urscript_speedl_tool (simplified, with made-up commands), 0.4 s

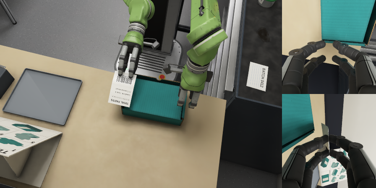R -37 689 441, -21 26 -94, -6 -97 -26, 0, tips 18 -6 146, 18 5 146, -18 6 146, -18 -5 146. L 159 685 346, -3 99 -17, 20 17 97, 14, tips 19 15 147, 18 -15 146, -18 -14 146, -18 15 147. Base. Camera 841, 2 88 47, 100 -2 0

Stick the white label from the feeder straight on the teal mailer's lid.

right: speedl(in_tool([0.167, -0.031, -0.018, 0.02, 0.02, -0.01]), a=5)
right: rq_move(255)
right: set_thumb([0.000, 0.000, 0.000])
right: set_index([0.000, 0.000, 0.000])
right: set_middle([0.000, 0.000, 0.000])
right: set_ring([0.000, 0.000, 0.000])
left: speedl(in_tool([0.000, 0.000, 0.000, 0.00, 0.00, 0.00]), a=5)
left: rq_move(227)
left: set_thumb([0.000, 0.000, 0.000])
left: set_index([0.000, 0.000, 0.000])
left: set_middle([0.000, 0.000, 0.000])
left: set_ring([0.000, 0.000, 0.000])
set_base([0.000, 0.000, 0.000])
